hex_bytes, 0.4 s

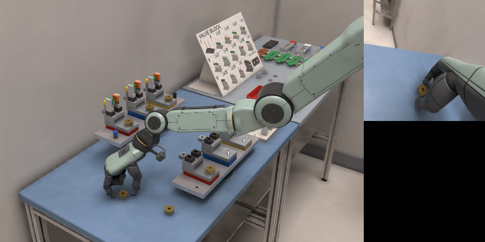R -181 884 1091, 0 100 0, -98 0 -19, 26, tips 19 25 148, 20 88 150, 8 53 89, -13 48 80. Base. Camera 1763, 0 50 87, 100 0 0

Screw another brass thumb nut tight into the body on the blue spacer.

800800800800800800E6480189780380777A800800800800800800800800800800
